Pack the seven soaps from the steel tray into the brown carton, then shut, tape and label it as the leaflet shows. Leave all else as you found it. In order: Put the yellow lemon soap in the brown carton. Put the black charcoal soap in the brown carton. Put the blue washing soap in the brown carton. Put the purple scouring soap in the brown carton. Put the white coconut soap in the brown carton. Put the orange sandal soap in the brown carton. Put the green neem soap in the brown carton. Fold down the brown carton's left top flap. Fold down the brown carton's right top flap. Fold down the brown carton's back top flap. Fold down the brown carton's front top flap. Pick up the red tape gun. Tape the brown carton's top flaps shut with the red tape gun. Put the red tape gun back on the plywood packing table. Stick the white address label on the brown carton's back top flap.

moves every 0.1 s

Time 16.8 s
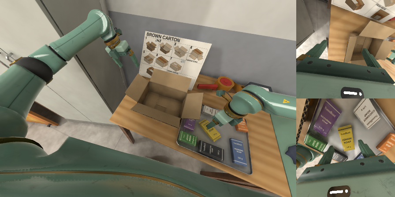C556 R584628295501600499588500547076e631545247 L477598367537593501586466462110e408561315

R501502499
R503516496
R505532492
R506537492500500501500
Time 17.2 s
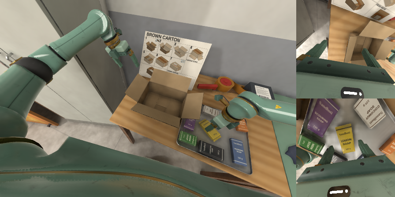C556 R585637293501600499588500547076e631548247 L477598367537593501586466462110e408561315

R505534494
R503525497
R501516499
R500507501
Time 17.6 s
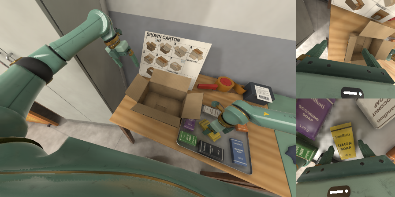C556 R586647292500600499588501547076e630554247 L477598367537593501586466462110e408561315

hold
hold
R500499500500501500464
hold
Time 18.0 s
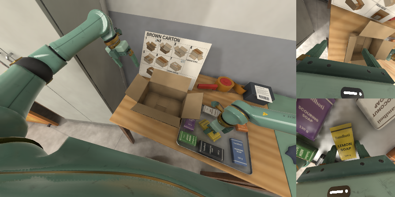C556 R586647293500600499588501547053e630554247 L477598367537593501586466462110e408561315

hold
hold
R500496499
R502479499e503486497
R504460499
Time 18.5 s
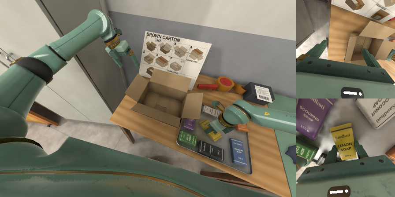C556 R587644293500600499589500547053e630552246 L477598367537593501586466462110e408561314

R507448498500501500500
R509447497499503500500
R508446498499508500500
R503447500499513500500
